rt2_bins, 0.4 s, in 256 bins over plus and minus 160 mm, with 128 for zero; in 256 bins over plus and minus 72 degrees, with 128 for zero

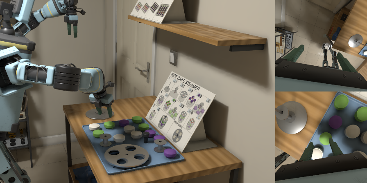R 446 -293 85, 29 21 -93, 57 -82 0, 52. L 481 310 403, 0 0 -100, 0 -100 0, 110. Base. Camera -163 -1718 725, 46 83 -32, 88 -48 2

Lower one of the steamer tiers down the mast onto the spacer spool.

0 109 52 127 122 137 111 134 128 128 128 128 128 128 0 128 128 128
